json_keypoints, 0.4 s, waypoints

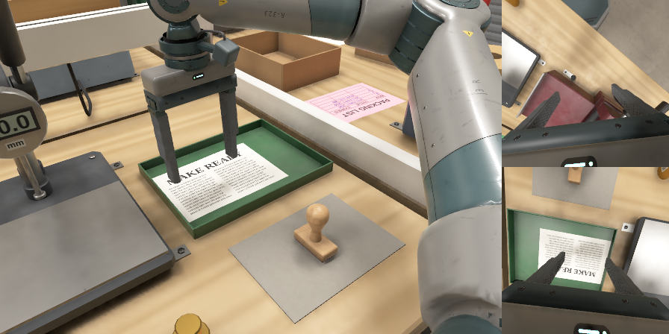R 389 -611 67, -3 2 -100, 68 73 -1, 99. L 678 -80 245, 0 0 -100, 0 100 0, 128. Camera 214 -121 409, 16 -81 -57, -98 -17 -3
{"right": {"points": [392.8, -613.3, 186.8, 348.7, -654.9, 67.2, 430.2, -567.7, 66.4]}, "left": {"points": [678.8, -79.7, 365.2, 678.3, -5.5, 245.3, 678.5, -153.5, 245.1]}}

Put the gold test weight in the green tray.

{"right": {"points": [377.7, -551.0, 208.1, 332.3, -585.6, 88.3, 410.5, -503.6, 88.6]}, "left": {"points": [678.4, -79.0, 365.0, 677.9, -4.7, 245.1, 678.1, -152.7, 244.8]}}
